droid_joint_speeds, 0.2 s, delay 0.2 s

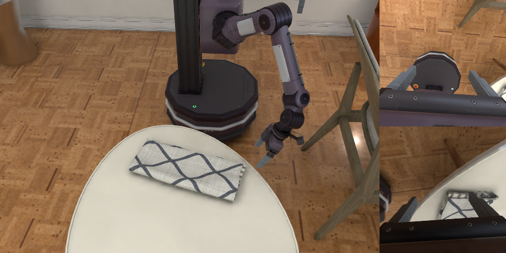R joints -39 145 -39 98 -30 41 -69, 226 -616 419, -46 -9 -88, 2 -100 9, 107. L joints 169 -2 -124 90 -49 79 -172, 372 -49 765, 0 0 -100, 0 -100 0, 110. Torso joints 215. Camera 86 -1522 1489, -10 69 -71, 99 11 -3

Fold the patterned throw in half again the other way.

[0.07, -0.03, 0.08, 0.07, -0.12, -0.13, -0.49, 0.00, 0.00, 0.00, 0.00, 0.00, 0.00, 0.01, 0.00, 0.00, -0.002]
